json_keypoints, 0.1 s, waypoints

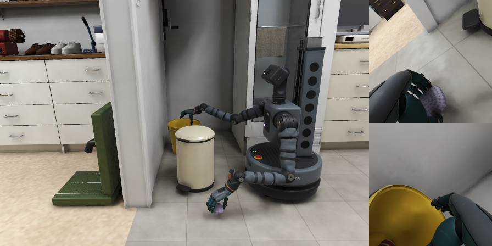R 615 -526 293, 27 -31 -91, 74 -54 40, 96, tips 15 -13 123, 21 106 124, 4 106 125, -12 107 122, -27 101 104. L 432 299 52, 1 -3 -100, -100 -6 -1, 51, tips 16 -17 124, 21 -82 125, 4 -83 125, -13 -82 122, -28 -82 110. Camera 549 1454 898, 4 -95 -30, -100 -3 -3
{"right": {"points": [582.8, -488.4, 402.1, 572.1, -494.8, 269.4, 657.9, -557.3, 316.2], "thumb": [15.2, -12.5, 122.9], "index": [21.4, 105.7, 124.2], "middle": [3.8, 106.3, 125.0], "ring": [-12.4, 107.2, 122.0], "little": [-27.4, 100.8, 104.1]}, "left": {"points": [430.9, 303.3, 171.6, 396.6, 297.0, 51.5, 467.0, 301.4, 51.9], "thumb": [15.8, -17.3, 123.7], "index": [20.8, -82.4, 125.2], "middle": [4.3, -83.5, 124.8], "ring": [-12.6, -82.4, 121.6], "little": [-27.6, -81.8, 109.8]}}

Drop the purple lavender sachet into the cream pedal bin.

{"right": {"points": [581.2, -479.9, 418.6, 571.6, -485.4, 285.8, 658.7, -546.0, 332.7], "thumb": [15.2, -13.3, 123.0], "index": [21.3, 105.3, 124.4], "middle": [3.8, 106.5, 125.0], "little": [-28.1, 103.9, 101.9]}, "left": {"points": [432.9, 301.0, 214.7, 404.6, 295.2, 94.6, 462.9, 298.2, 94.9], "thumb": [15.2, -18.2, 123.7], "index": [20.8, -77.2, 125.2], "middle": [4.3, -86.6, 124.9], "ring": [-12.6, -81.5, 121.7], "little": [-27.7, -82.5, 109.5]}}
